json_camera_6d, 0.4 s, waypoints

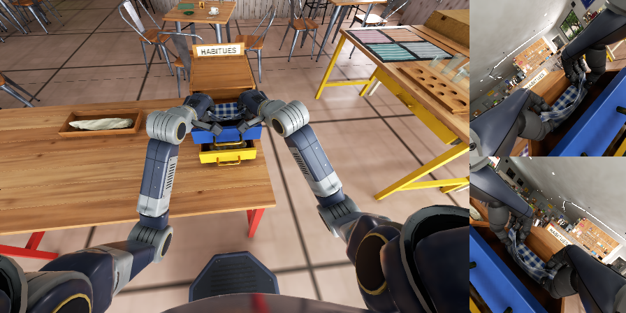R 29 -153 615, -21 17 96, -38 -92 8, 3, tips 15 39 124, 21 57 125, 4 57 125, -13 57 122, -27 59 109. L -88 -142 609, 12 15 98, -22 97 -12, 2, tips 15 -42 123, 21 -58 125, 4 -60 125, -13 -56 122, -28 -58 109. Base. Head -6 54. Camera 662, 0 -58 -81
{"right": {"position": [0.029, -0.153, 0.615], "rotation": [-0.901, 0.351, -0.254, -0.381, -0.921, 0.081], "gripper": 0.003, "thumb": [0.015, 0.039, 0.124], "index": [0.021, 0.057, 0.125], "middle": [0.004, 0.057, 0.125], "ring": [-0.013, 0.057, 0.122], "little": [-0.027, 0.059, 0.109]}, "left": {"position": [-0.088, -0.142, 0.609], "rotation": [0.968, 0.202, -0.147, -0.220, 0.969, -0.117], "gripper": 0.002, "thumb": [0.015, -0.042, 0.123], "index": [0.021, -0.058, 0.125], "middle": [0.004, -0.060, 0.125], "ring": [-0.013, -0.056, 0.122], "little": [-0.028, -0.058, 0.109]}, "base": [0.000, 0.000, 0.000], "head": [-0.098, 0.949]}

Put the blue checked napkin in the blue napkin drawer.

{"right": {"position": [0.029, -0.153, 0.614], "rotation": [-0.901, 0.351, -0.254, -0.381, -0.921, 0.081], "gripper": 0.017, "thumb": [0.015, 0.030, 0.125], "index": [0.021, 0.063, 0.126], "middle": [0.004, 0.063, 0.126], "ring": [-0.013, 0.064, 0.122], "little": [-0.027, 0.065, 0.109]}, "left": {"position": [-0.088, -0.142, 0.607], "rotation": [0.968, 0.202, -0.147, -0.220, 0.969, -0.116], "gripper": 0.008, "thumb": [0.015, -0.034, 0.124], "index": [0.021, -0.062, 0.126], "middle": [0.004, -0.063, 0.125], "ring": [-0.013, -0.061, 0.121], "little": [-0.028, -0.062, 0.109]}, "base": [0.000, 0.000, 0.000], "head": [-0.097, 0.949]}
